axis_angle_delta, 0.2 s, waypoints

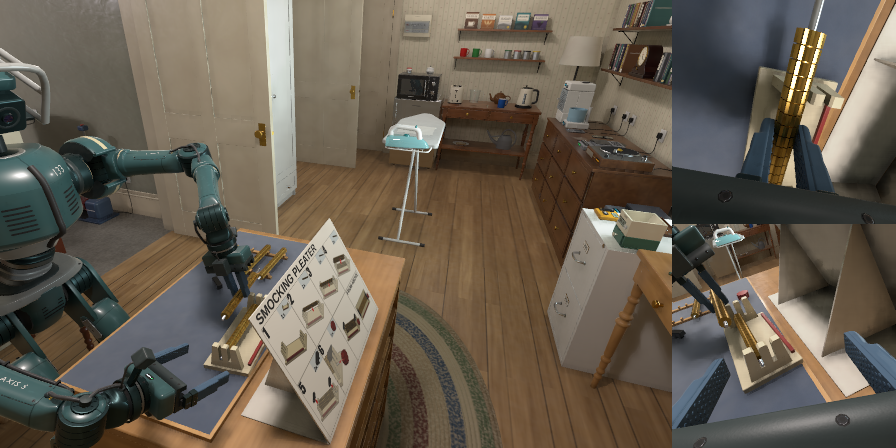R 663 -159 958, 27 92 -28, 96 -29 0, 110. L 598 86 939, 24 2 -97, 97 10 24, 20. Base. Camera 1064 -587 1534, -27 85 -45, 95 32 2

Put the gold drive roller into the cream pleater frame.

right position: 0.0 0.0 0.1; rotation: 0.74 -0.37 -0.56 0.4
left position: 1.9 -2.5 0.0; rotation: 0.05 0.96 -0.29 1.8; gripper: 0.0
base: 0.0 0.1 0.0
